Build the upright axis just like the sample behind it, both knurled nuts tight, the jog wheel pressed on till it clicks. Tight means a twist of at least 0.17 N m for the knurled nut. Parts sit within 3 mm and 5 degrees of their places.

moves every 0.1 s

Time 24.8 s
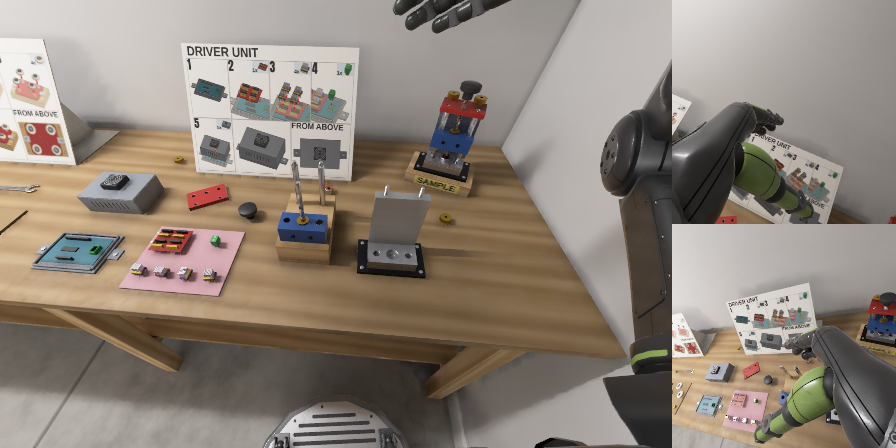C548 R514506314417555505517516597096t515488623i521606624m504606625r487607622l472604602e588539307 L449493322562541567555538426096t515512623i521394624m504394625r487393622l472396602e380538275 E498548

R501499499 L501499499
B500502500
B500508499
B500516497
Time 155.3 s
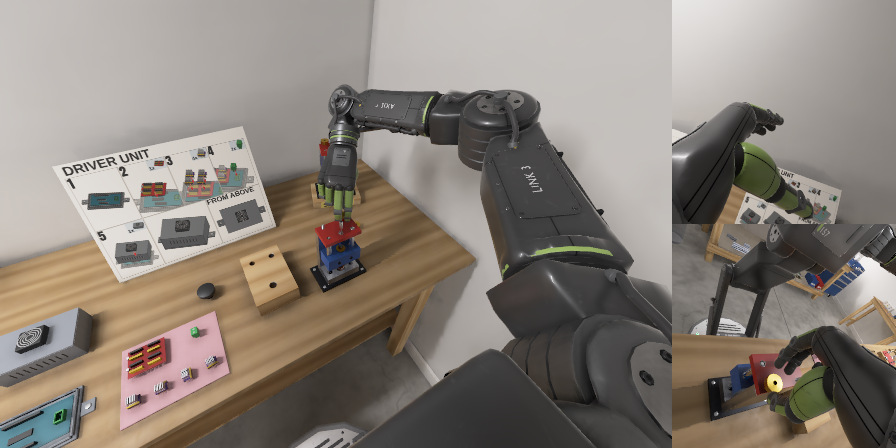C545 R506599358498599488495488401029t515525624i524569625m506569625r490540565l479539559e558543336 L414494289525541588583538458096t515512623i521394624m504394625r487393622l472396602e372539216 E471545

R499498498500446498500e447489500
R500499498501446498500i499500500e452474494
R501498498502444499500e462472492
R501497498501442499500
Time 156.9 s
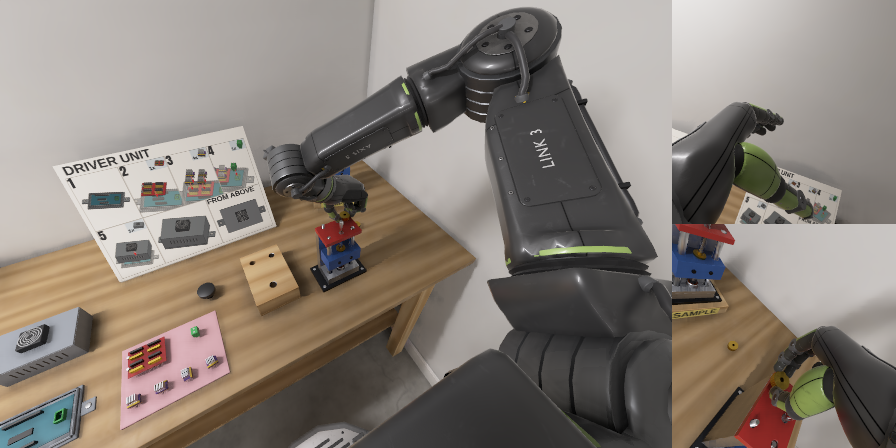C545 R506602358509599508575488565017t515531624i523563625m506564625r490540564l479539557e549522331 L413494289525541588583538458096t515512623i521394624m504394625r487393622l472396602e372539216 E471545

R501499499t502516495i499493498m500492496r500500497l501501497
Rt502517494i499492498m499491496r500500497
R502500499t502519494i499490498m499489496r500500497l500500498
Rt501519493i499490497r500500497l500500498
Rt501520493m500489496r500500497l500500498
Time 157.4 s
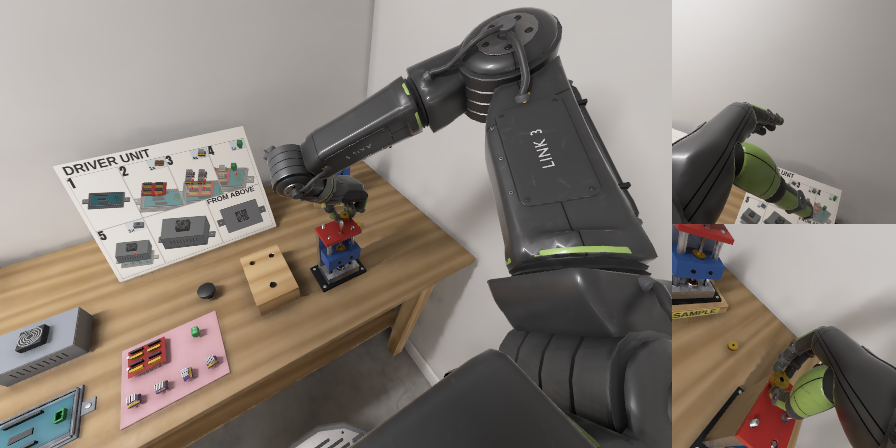C545 R506603357509599508575488564017t516532624i524563625m506563625r490540560l479540554e549522331 L414494289525541588583538458096t515512623i521394624m504394625r487393622l472396602e373539216 E471545

Rt502522492i498489496m500489495l500501498
Rr500501498l500501498
R502500500500506500500t502523491m500488495e494499500
R502500500500527500500t502526490i498487496m500487495r500501498l500501499
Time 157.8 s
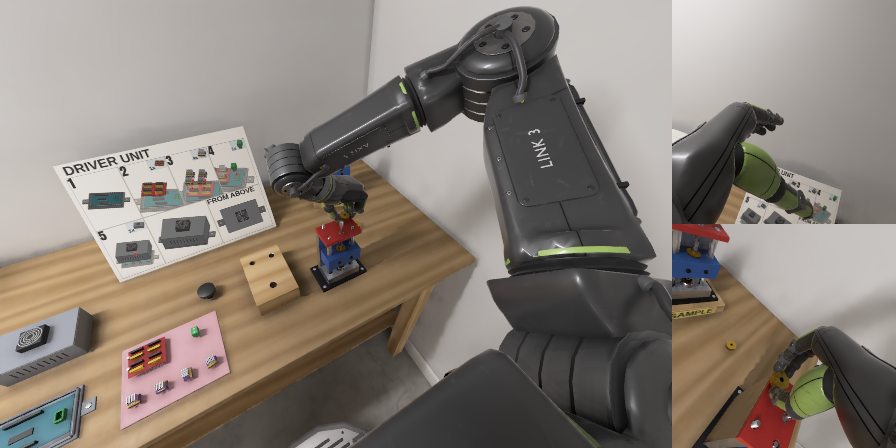C545 R507603358510599507580488558016t516531624i524563625m506563625r490541558l479541552e548522331 L414494289525541588583538458096t515512623i521394624m504394625r487393622l472396602e372539216 E471545

R502500501500549500500t502527489m499487494r499501499
R501500501500559500500m499487494r499501499l500501499
R502500500500561500500t503527489r499501499
R503500500500560500500e486522505
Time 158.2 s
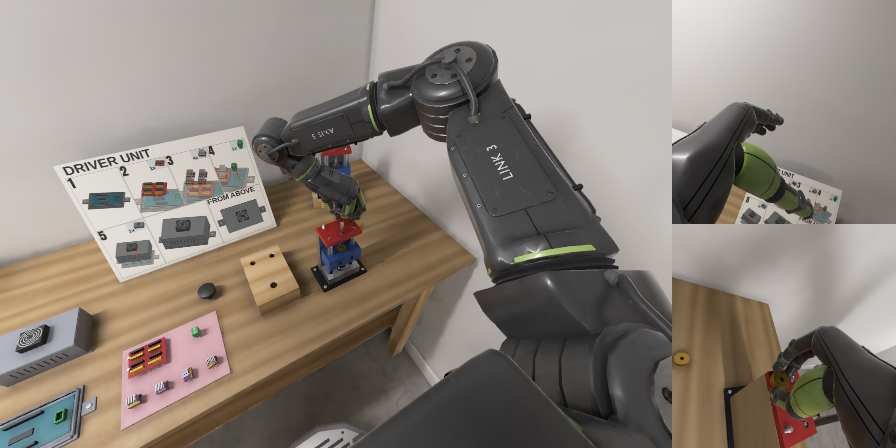C545 R507603358512599497597488477016t515532624i524562625m506563625r490542556l478542551e539530333 L414494289525541588583538458096t515512623i521394624m504394625r487393622l472396602e373539216 E471545

R503500499500560501500
R503500499500560501500
R503500499500560500500e511516505
R503500498500560500500
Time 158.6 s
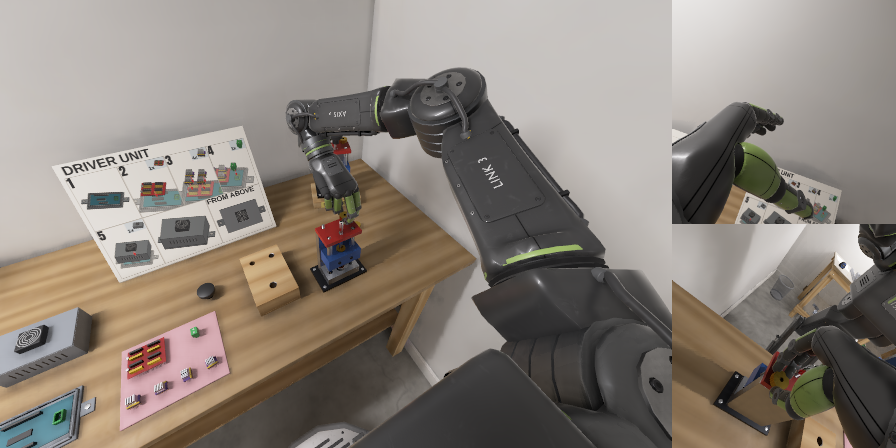C545 R507602358506599490544488411016t515532624i524562625m506562625r490542556l478542551e540537335 L414494289525541588583538458096t515512623i521394624m504394625r487393622l472396602e373538215 E471545

R503500498500560501500
R503500498500561501500
R502500497500560501500e560504495
R502500497500561501500e570507488
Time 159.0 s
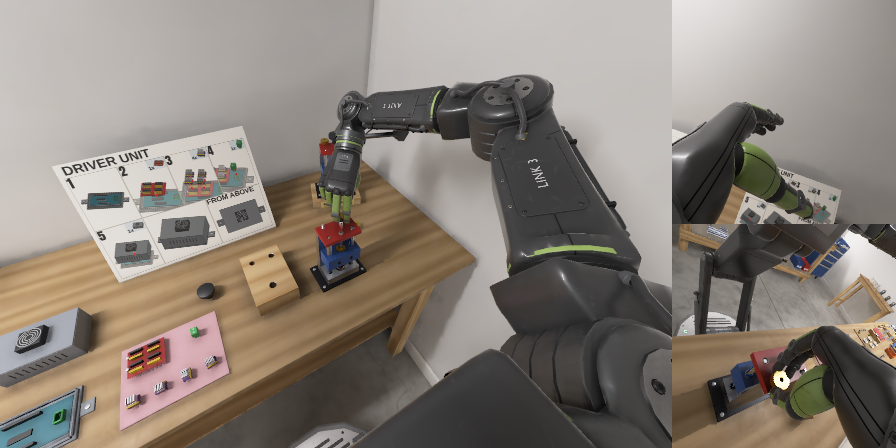C545 R507602358495599489458489410016t515532624i524562625m506562625r490542556l478542551e560538335 L414494289525541588583538458096t515512623i521394624m504394625r487393622l472396602e372538216 E471545

R502500497500561501500
R501500497500561500500e568506474
R501500497501559500500t503519494i498491497m500491497r500501500
R500500498501551501500t501506498i499497499m500497499r500501500
